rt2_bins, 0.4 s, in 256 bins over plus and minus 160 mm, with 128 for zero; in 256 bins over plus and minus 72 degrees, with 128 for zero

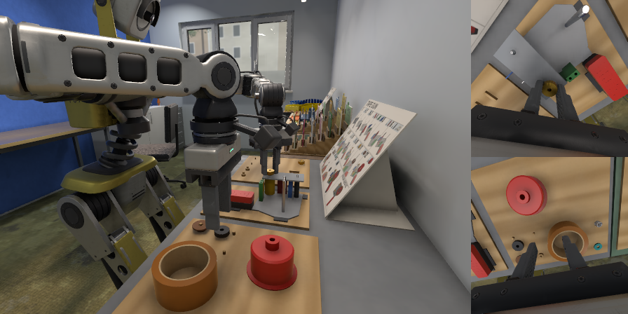R 410 -268 124, 0 0 -100, 1 -100 0, 44. L 437 60 81, 0 0 -100, -82 -57 0, 24. Base. Camera 542 -583 323, -29 91 -30, 95 30 -2

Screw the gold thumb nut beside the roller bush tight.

0 128 128 128 128 128 128 152 128 128 128 128 128 128 164 128 128 128
